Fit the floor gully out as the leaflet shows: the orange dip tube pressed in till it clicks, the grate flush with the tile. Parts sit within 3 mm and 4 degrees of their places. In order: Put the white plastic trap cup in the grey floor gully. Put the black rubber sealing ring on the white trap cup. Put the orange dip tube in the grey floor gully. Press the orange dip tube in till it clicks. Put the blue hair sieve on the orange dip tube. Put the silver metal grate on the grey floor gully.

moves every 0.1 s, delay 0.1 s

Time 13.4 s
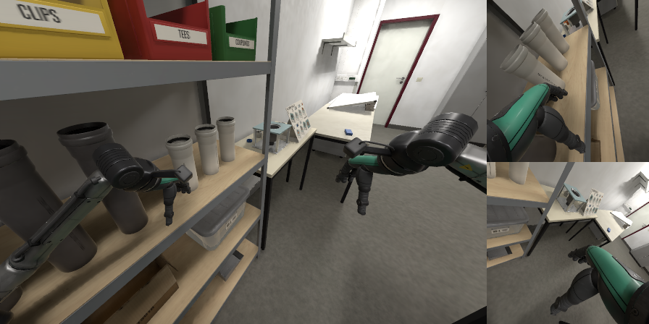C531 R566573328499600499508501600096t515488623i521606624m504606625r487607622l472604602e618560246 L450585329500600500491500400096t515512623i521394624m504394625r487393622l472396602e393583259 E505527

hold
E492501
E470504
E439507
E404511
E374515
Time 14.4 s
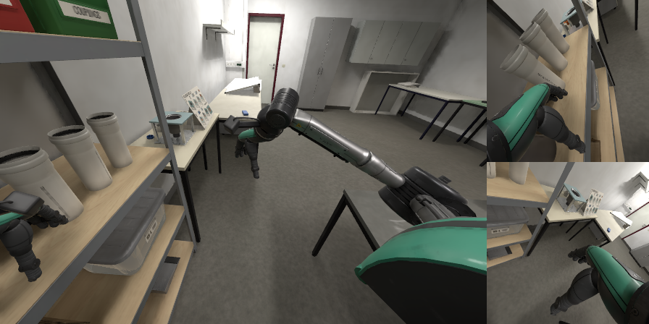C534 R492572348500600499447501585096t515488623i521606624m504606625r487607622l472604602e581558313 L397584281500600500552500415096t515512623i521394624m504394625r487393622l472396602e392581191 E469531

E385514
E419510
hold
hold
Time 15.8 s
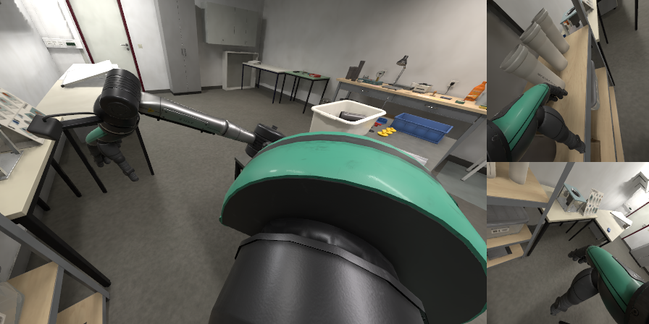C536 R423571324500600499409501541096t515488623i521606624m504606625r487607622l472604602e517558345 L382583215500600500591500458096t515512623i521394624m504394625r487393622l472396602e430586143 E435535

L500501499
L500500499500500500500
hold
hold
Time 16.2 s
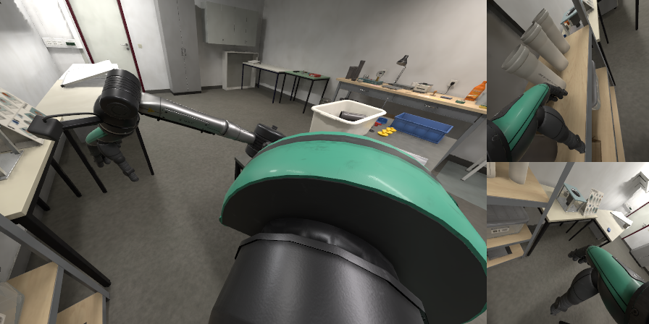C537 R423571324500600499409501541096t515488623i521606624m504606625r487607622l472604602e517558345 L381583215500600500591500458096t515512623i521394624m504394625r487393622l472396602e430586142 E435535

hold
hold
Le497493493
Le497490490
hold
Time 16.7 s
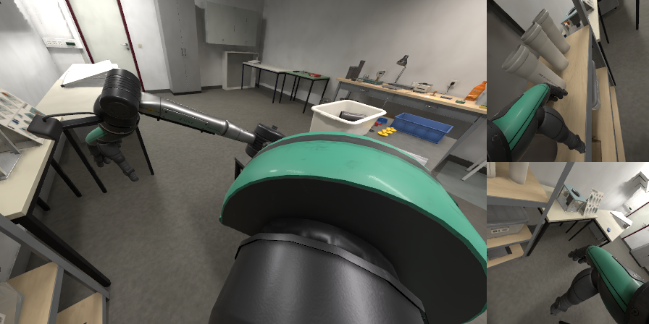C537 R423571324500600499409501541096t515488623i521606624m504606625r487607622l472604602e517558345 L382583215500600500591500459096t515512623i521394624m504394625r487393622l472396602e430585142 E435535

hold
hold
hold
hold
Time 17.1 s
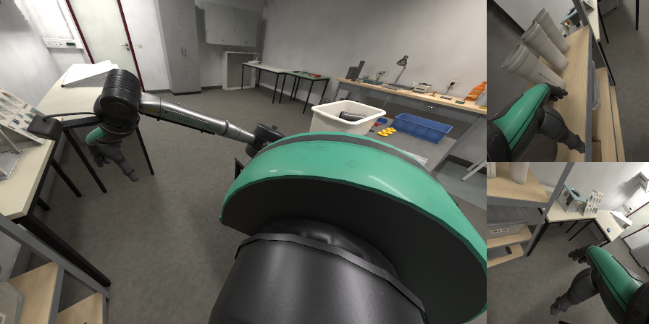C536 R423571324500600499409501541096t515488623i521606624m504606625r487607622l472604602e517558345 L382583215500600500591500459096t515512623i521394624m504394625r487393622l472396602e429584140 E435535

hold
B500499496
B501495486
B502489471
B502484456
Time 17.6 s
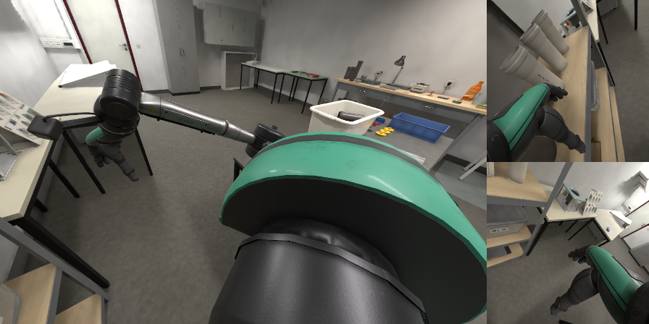C536 R423571324500600499409501541096t515488623i521606624m504606625r487607622l472604602e517558346 L382583215500600500591500459096t515512623i521394624m504394625r487393622l472396602e430584141 E435535

B502480443
L501499502 B503476433
B503473425
B503471421
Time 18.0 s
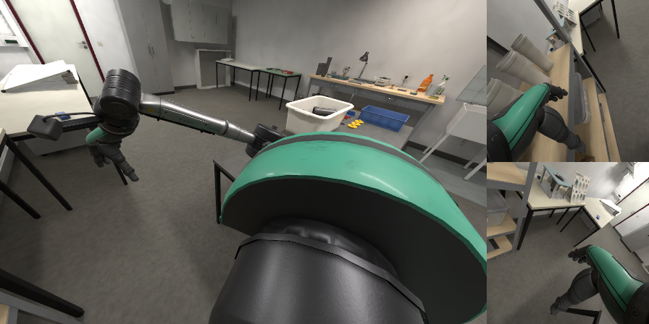C536 R423571324500600499409501541096t515488623i521606624m504606625r487607622l472604602e517558345 L382583215500600500591500458096t515512623i521394624m504394625r487393622l472396602e430584140 E435535

B503471420
B503472422
B502474427
B502477436
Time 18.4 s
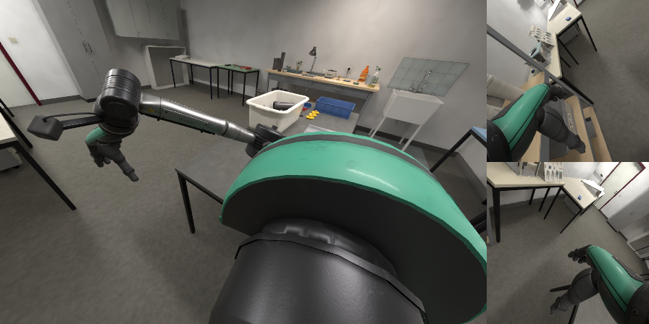C537 R423571324500600499409501541096t515488623i521606624m504606625r487607622l472604602e517558345 L382583215500600500591500458096t515512623i521394624m504394625r487393622l472396602e430584140 E435535

B502481448
B502486461
B502492477
hold
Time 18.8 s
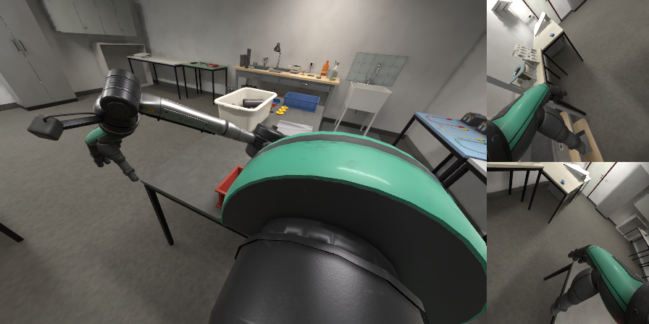C537 R423571324500600499409501541096t515488623i521606624m504606625r487607622l472604602e517558345 L381583215500600499591500459096t515512623i521394624m504394625r487393622l472396602e429584140 E435535

hold
hold
hold
hold
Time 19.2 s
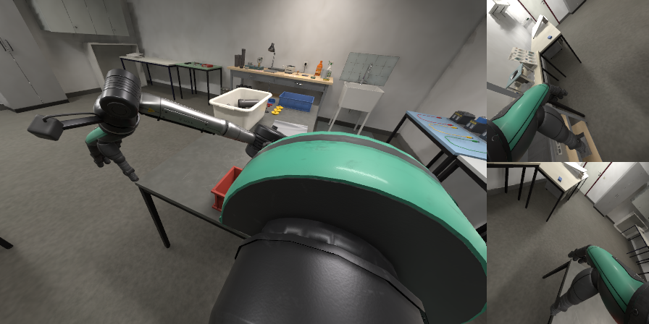C536 R423571324500600499409501541096t515488623i521606624m504606625r487607622l472604602e517558345 L382583215500600500591500459096t515512623i521394624m504394625r487393622l472396602e430584141 E435535

hold
hold
hold
hold
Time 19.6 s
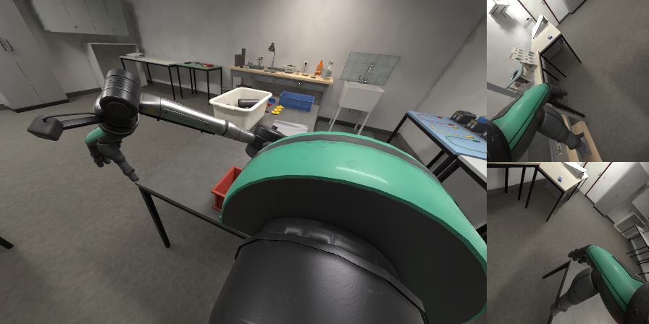C537 R423571324500600499409501541096t515488623i521606624m504606625r487607622l472604602e517558345 L382583215500600500591500458096t515512623i521394624m504394625r487393622l472396602e429584140 E435535

hold
hold
E512500
E536501
E570503
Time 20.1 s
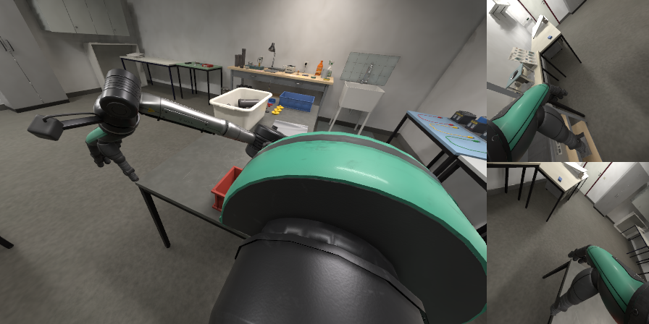C537 R423571325500600499409501542096t515488623i521606624m504606625r487607622l472604602e518558345 L381583215500600500591500458096t515512623i521394624m504394625r487393622l472396602e429584140 E435535

E604505
E632506
E649507
E653507
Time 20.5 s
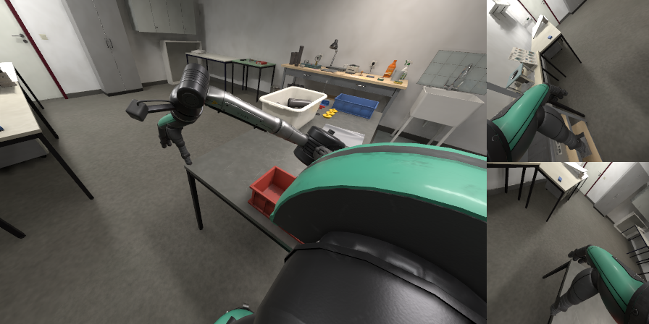C539 R461570344500600499428501570096t515488623i521606624m504606625r487607622l472604602e557557331 L385582255500600500571500430096t515512623i521394624m504394625r487393622l472396602e405583169 E455536

E644507
E622506
E590504
hold
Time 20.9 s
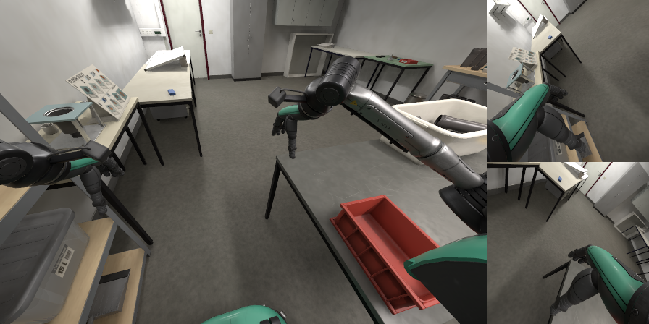C542 R535569344499600499480501598096t515488623i521606624m504606625r487607622l472604602e607555280 L422580314500600500520500402096t515512623i521394624m504394625r487393622l472396602e389581231 E489538

hold
hold
hold
hold
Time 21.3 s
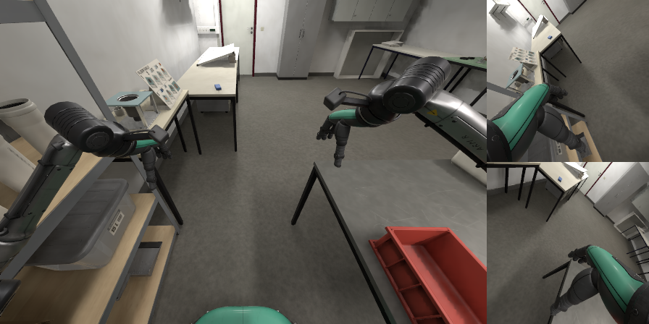C542 R556569336499600499498501600096t515488623i521606624m504606625r487607622l472604602e615555260 L439580326500600500502500400096t515512623i521394624m504394625r487393622l472396602e392581251 E500538

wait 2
Le503503500
Le512511501
Le521519502
Le526522503
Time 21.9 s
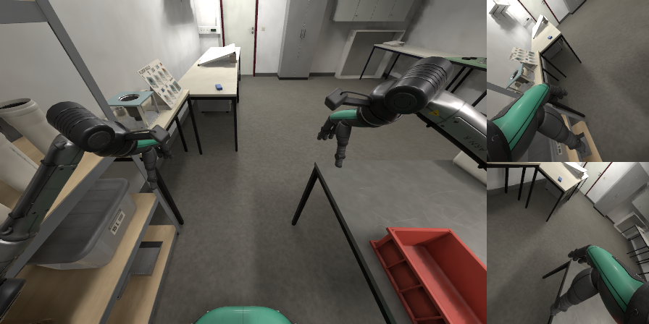C542 R556569336499600499498501600096t515488623i521606624m504606625r487607622l472604602e615555259 L439580326500600500501500400096t515512623i521394624m504394625r487393622l472396602e394583251 E500538

Le528521503
Le521514503
hold
hold
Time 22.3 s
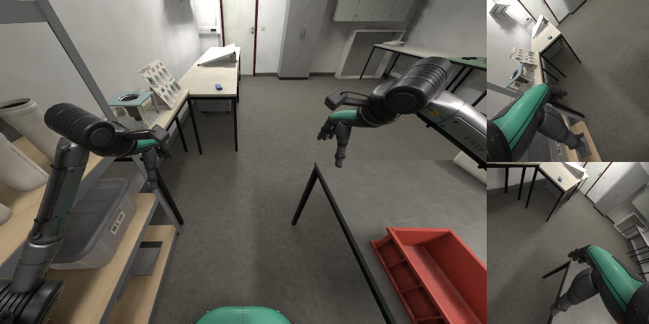C542 R556569335499600499498501600096t515488623i521606624m504606625r487607622l472604602e615555259 L439580326500600500501500400096t515512623i521394624m504394625r487393622l472396602e404591252 E500538

hold
hold
B501500500
B503500500
B505500500
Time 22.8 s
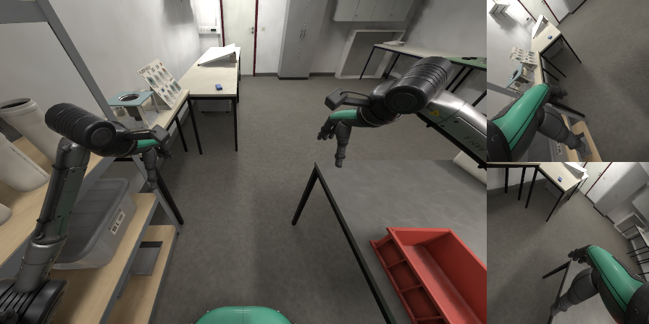C542 R556569336499600499498501600096t515488623i521606624m504606625r487607622l472604602e615555259 L439580326500600500501500400096t515512623i521394624m504394625r487393622l472396602e405591252 E500538

B507500500
B509500500
B511500500
B513500500
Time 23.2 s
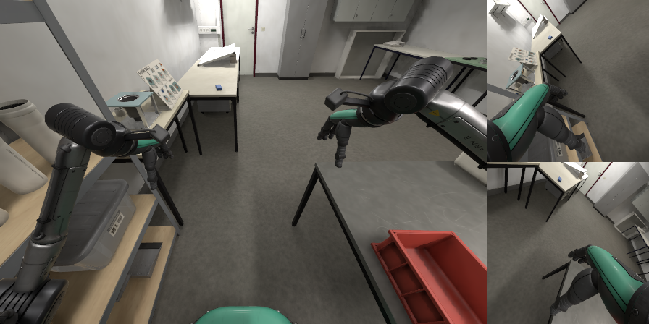C542 R556569336499600499498500600096t515488623i521606624m504606625r487607622l472604602e615555259 L439580326500600500501500400096t515512623i521394624m504394625r487393622l472396602e404591252 E500538

B515500500
B518500500
B519501500
B521501500
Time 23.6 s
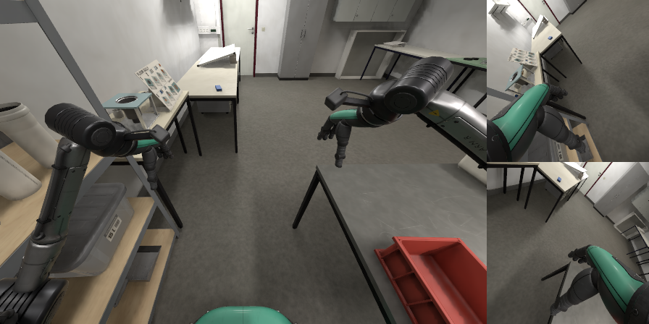C542 R556569336499600500498500600096t515488623i521606624m504606625r487607622l472604602e615555260 L439580326500600500501500400096t515512623i521394624m504394625r487393622l472396602e404591253 E500538

B523500500
B525500500
B527500500
B528500500
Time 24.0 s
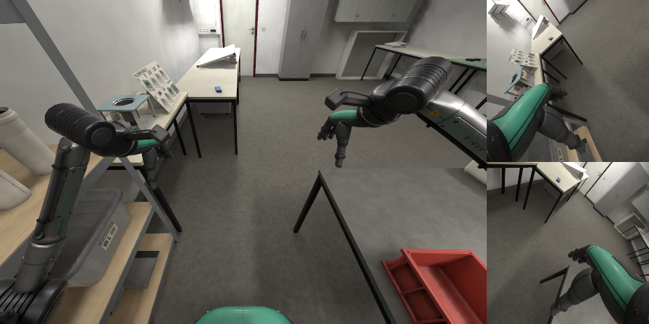C542 R556569336499600500498500600096t515488623i521606624m504606625r487607622l472604602e615555260 L439580326500600500501500400096t515512623i521394624m504394625r487393622l472396602e405591253 E500538

B530500500
B531501500
B534501500
B535500500
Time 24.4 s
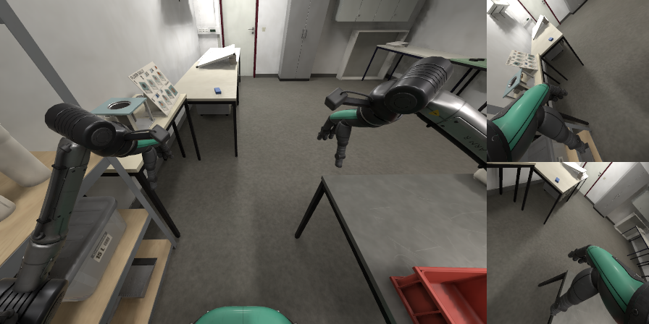C542 R556569336499600499498500600096t515488623i521606624m504606625r487607622l472604602e615555260 L439580326500600500501500400096t515512623i521394624m504394625r487393622l472396602e404591253 E500538

B537500500
B538500500
B539501500
B540501500
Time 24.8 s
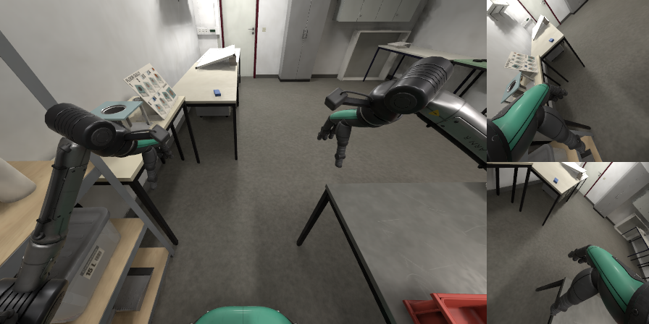C542 R556569336499600499498501600096t515488623i521606624m504606625r487607622l472604602e615555259 L439580326500600500501500400096t515512623i521394624m504394625r487393622l472396602e404591252 E500538

B542501500
B543500500
B544500500
B545501500
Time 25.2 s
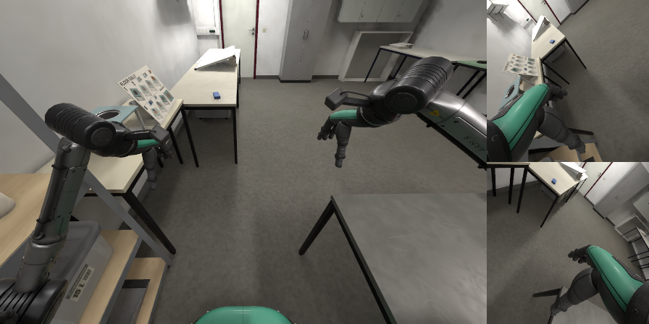C542 R556569336499600500498500600096t515488623i521606624m504606625r487607622l472604602e615555260 L439580326500600500501500400096t515512623i521394624m504394625r487393622l472396602e405591253 E500538

B546501500
B547501500
B548500500
B548501500
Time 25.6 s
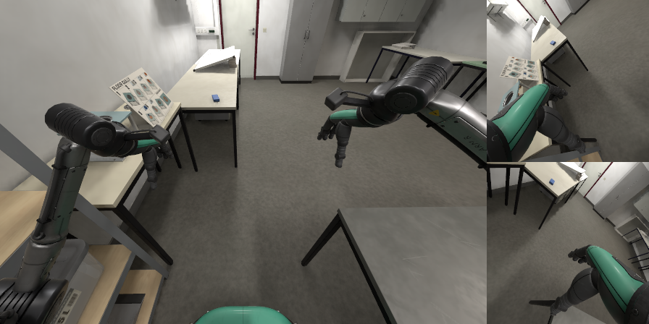C542 R556569336499600499498501600096t515488623i521606624m504606625r487607622l472604602e615555259 L439580326500600500501500400096t515512623i521394624m504394625r487393622l472396602e405591252 E500538

B549500500
B549501500
B550500500
B550501500
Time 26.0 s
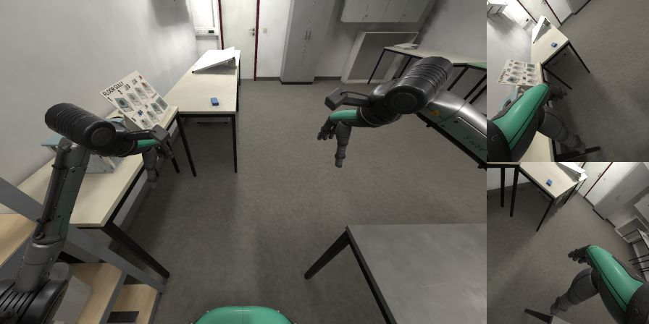C542 R556569336499600499498501600096t515488623i521606624m504606625r487607622l472604602e615555259 L439580326500600500501500400096t515512623i521394624m504394625r487393622l472396602e404591252 E500538

B551500500
B551501500
B551500500
B551501500
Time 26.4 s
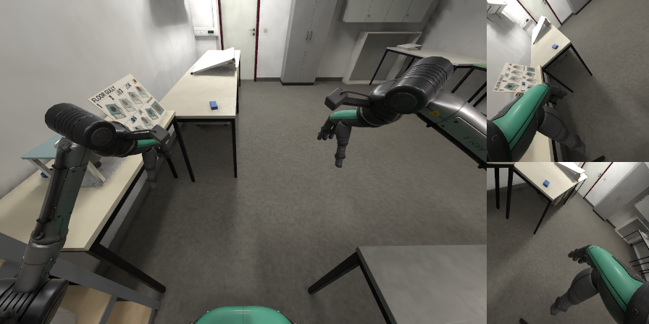C542 R556569335499600499498501600096t515488623i521606624m504606625r487607622l472604602e615555259 L439580326500600500501500400096t515512623i521394624m504394625r487393622l472396602e404591252 E500538

B550501500
B550501500
B550500500
B551500500
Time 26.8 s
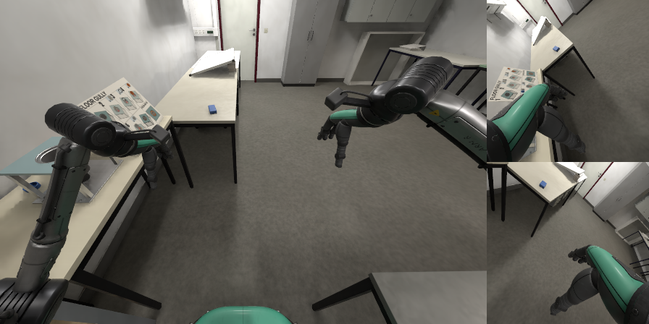C542 R556569335499600499498501600096t515488623i521606624m504606625r487607622l472604602e615555259 L439580326500600500501500400096t515512623i521394624m504394625r487393622l472396602e405591252 E500538

B550501500
B549501500
B548501500
B548500500
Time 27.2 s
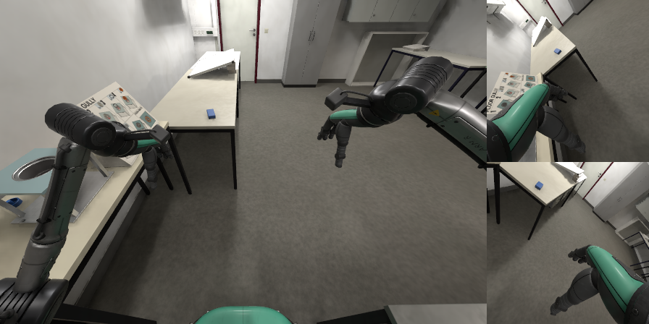C542 R556569335499600499498501600096t515488623i521606624m504606625r487607622l472604602e615555259 L439580326500600500501500400096t515512623i521394624m504394625r487393622l472396602e404591252 E500538

B547500500
B547500500
B546501500
B545501500
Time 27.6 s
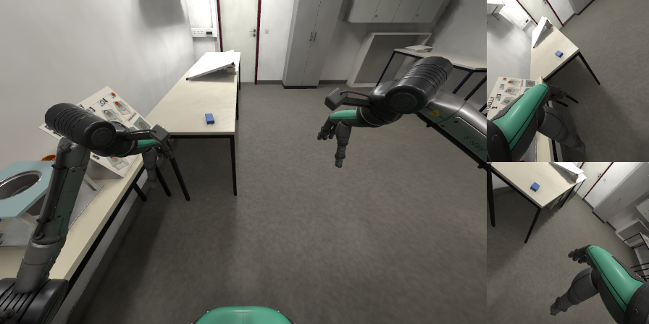C542 R556569335499600499498501600096t515488623i521606624m504606625r487607622l472604602e615555259 L439580326500600500501500400096t515512623i521394624m504394625r487393622l472396602e404591252 E500538

B543501500
B542500500
B541500500
B540500500
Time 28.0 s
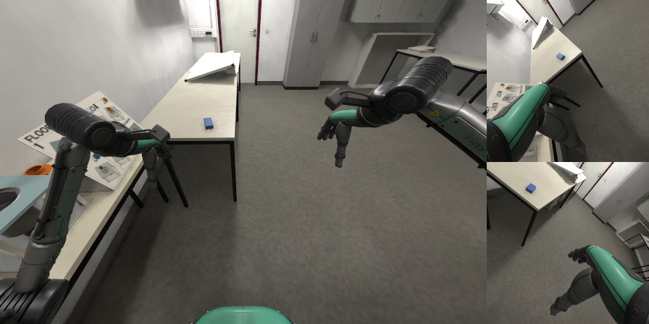C542 R556569335499600499498501600096t515488623i521606624m504606625r487607622l472604602e615555259 L439580326500600500501500400096t515512623i521394624m504394625r487393622l472396602e405591252 E500538

B539501500
B537501500
B536501500
B534500500
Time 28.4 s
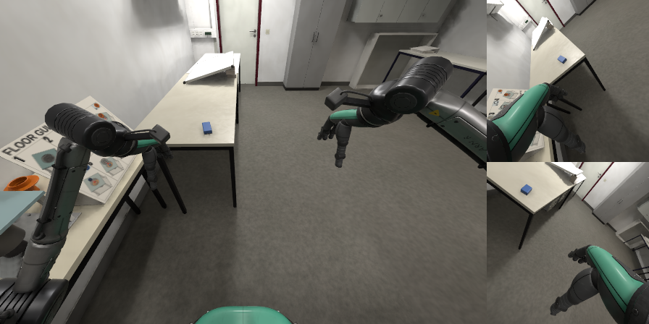C542 R556569335499600499498501600096t515488623i521606624m504606625r487607622l472604602e615555259 L439580326500600500501500400096t515512623i521394624m504394625r487393622l472396602e404591252 E500538

B533500500
B531500500
B529500499
B527500500
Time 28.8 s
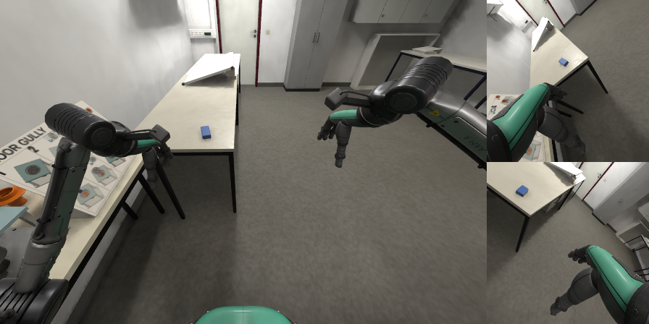C542 R556569335499600499498501600096t515488623i521606624m504606625r487607622l472604602e615555259 L439580326500600500501500400096t515512623i521394624m504394625r487393622l472396602e404591252 E500538

B526501500
B524501500
B522500499
B520500500
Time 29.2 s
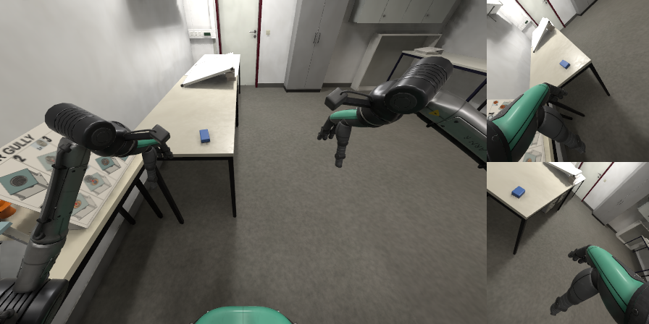C542 R556569335499600499498501600096t515488623i521606624m504606625r487607622l472604602e615555259 L439580326500600500501500400096t515512623i521394624m504394625r487393622l472396602e404591252 E500538

B519500500
B516500500
B514500500
B512501500
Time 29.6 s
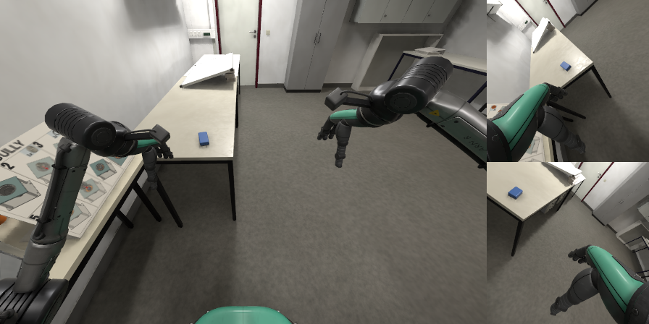C542 R556569335499600499498501600096t515488623i521606624m504606625r487607622l472604602e615555259 L439580326500600500501500400096t515512623i521394624m504394625r487393622l472396602e404591252 E500538

B511500500
B508500500
B506500500
B504500500
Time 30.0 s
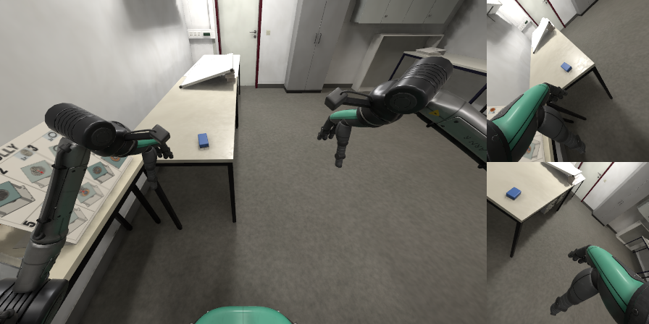C542 R556569335499600499498501600096t515488623i521606624m504606625r487607622l472604602e615555259 L439580326500600500501500400096t515512623i521394624m504394625r487393622l472396602e405591252 E500538

hold
hold
hold
R500498499 L500498499
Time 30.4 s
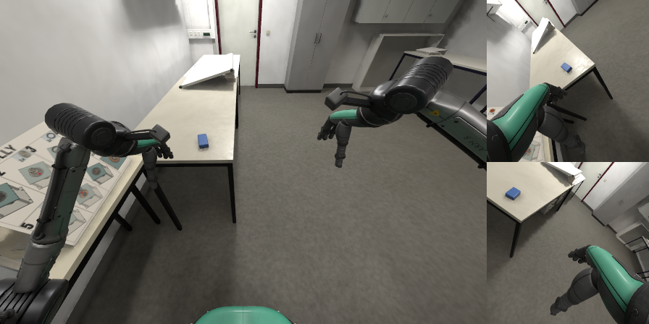C542 R556569335499600499498501600096t515488623i521606624m504606625r487607622l472604602e615555259 L439580326500600500501500400096t515512623i521394624m504394625r487393622l472396602e404591252 E500538

R500493500e502490498 L500493500e499494499
R500486500e502479497 L500486500e499485498
R500477499e502470495 L500478500e499476497
R500473498e501468496 L500473499e499473498
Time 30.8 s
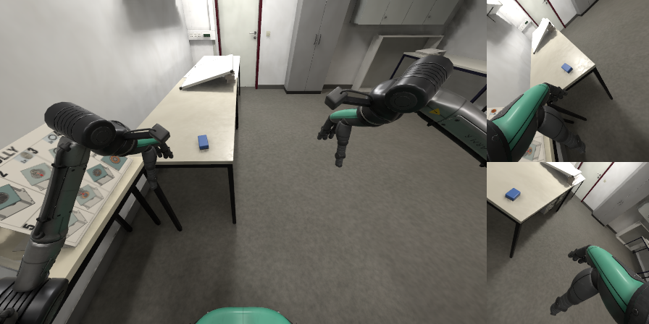C542 R556568336500600499498501600096t515488623i521606624m504606625r487607622l472604602e615554259 L439580327500600500501500400096t515512623i521394624m504394625r487393622l472396602e404590253 E500538

R500470499e500468497 L500470499e500472500
R500473500e500470498 L500472499e500473499
R500476501e500472497 L500476500e499474497
R500477501e500473497 L500477501e499475497
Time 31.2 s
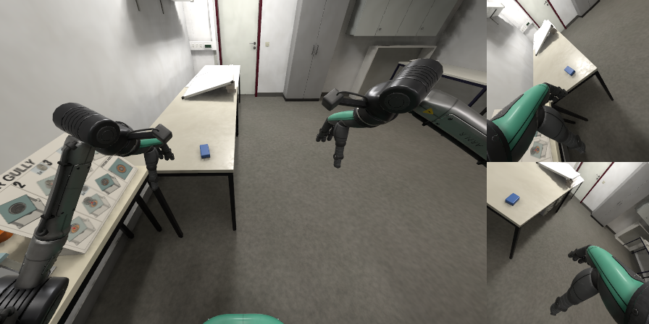C540 R556567339499600500498500600096t515488623i521606624m504606625r487607622l472604602e615552262 L439579330500600500501500400096t515512623i521394624m504394625r487393622l472396602e404590257 E500538

R500478500e500474497 L500478500e499476497
R499479500e500476497 L500479500e500477496
R500479500e500475497 L500479500e500476496
R500477500e500473498 L500477500e500475497
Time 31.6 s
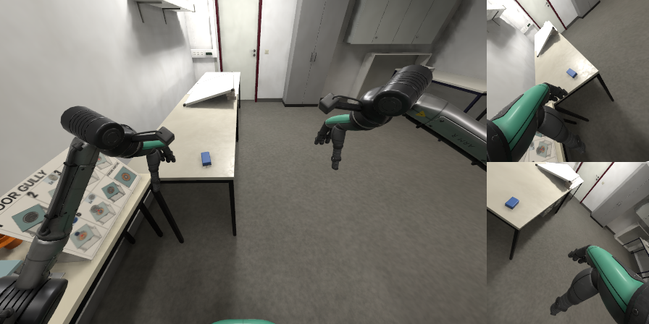C539 R556569342499600499498501600096t515488623i521606624m504606625r487607622l472604602e615551263 L439580332500600500501500400096t515512623i521394624m504394625r487393622l472396602e404590258 E500538

R500478500e501473497 L500478500e499475497
R500483500e501475497 L500483500e499478494
R500489500e501481497 L500489500e499483494
R500496500 L500496500
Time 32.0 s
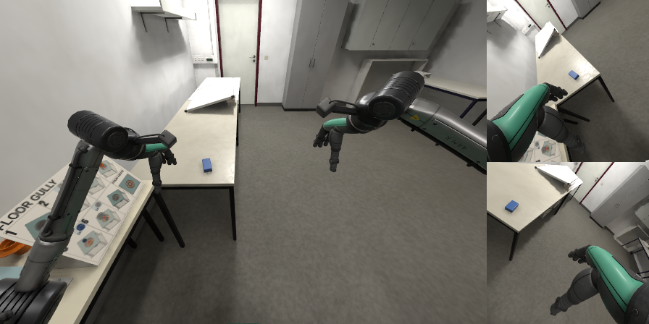C538 R556570343499600499498501600096t515488623i521606624m504606625r487607622l472604602e615551264 L439582334500600500501500400096t515512623i521394624m504394625r487393622l472396602e404590258 E500538

hold
hold
hold
hold
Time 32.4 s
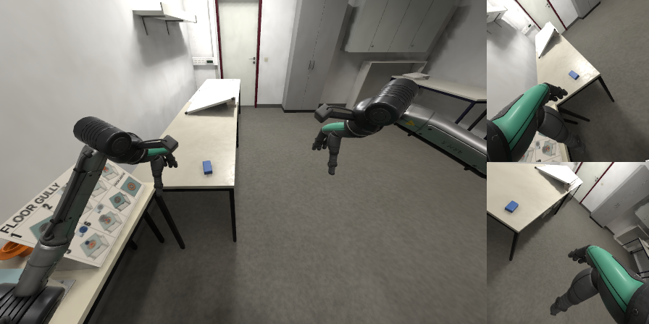C538 R556572344499600499498501600096t515488623i521606624m504606625r487607622l472604602e616551264 L439584334500600500501500400096t515512623i521394624m504394625r487393622l472396602e404591257 E500538

hold
B500500503
B501499508
B502497515
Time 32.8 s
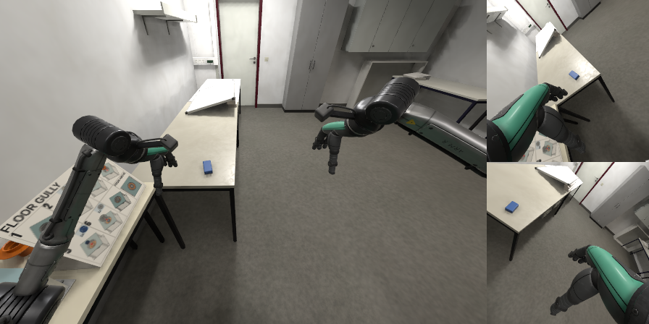C538 R556572344499600499498501600096t515488623i521606624m504606625r487607622l472604602e616551263 L439583334500600500501500400096t515512623i521394624m504394625r487393622l472396602e404591258 E500538

B503496523
B504495530
B505494537
B505492544
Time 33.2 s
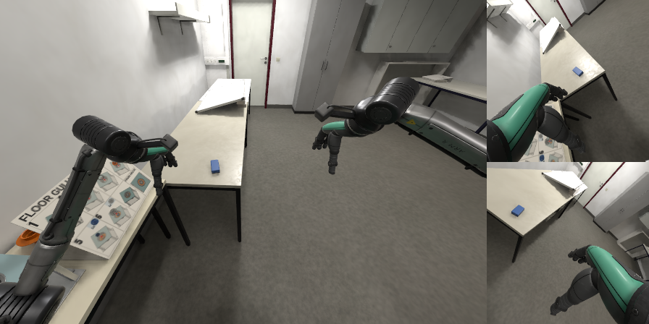C538 R556572344499600499498501600096t515488623i521606624m504606625r487607622l472604602e616551262 L439583334500600500501500400096t515512623i521394624m504394625r487393622l472396602e404591258 E500538

B506492551
B507491557
B508490563
B508489568
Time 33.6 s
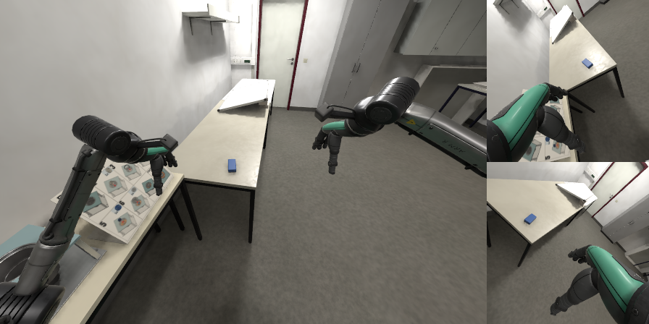C538 R556572344499600499498501600096t515488623i521606624m504606625r487607622l472604602e616551261 L439583334500600500501500400096t515512623i521394624m504394625r487393622l472396602e404591259 E500538

B509489573
B510488577
B510487581
B511486584
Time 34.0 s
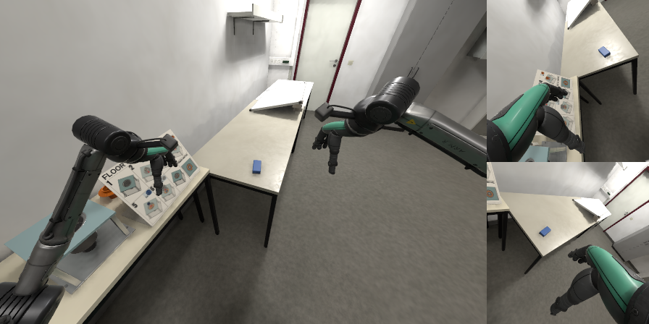C538 R556572344499600499498501600096t515488623i521606624m504606625r487607622l472604602e616551260 L439583334500600500501500400096t515512623i521394624m504394625r487393622l472396602e404591260 E500538

B511486587
B512486590
B511486591
B512486592
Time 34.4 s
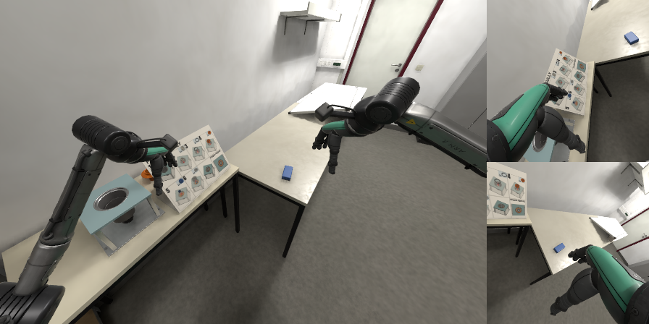C538 R556572344499600499498501600096t515488623i521606624m504606625r487607622l472604602e616551260 L439583334500600500501500400096t515512623i521394624m504394625r487393622l472396602e404591260 E500538

B512486592
B512486592
B511485591
B511486590
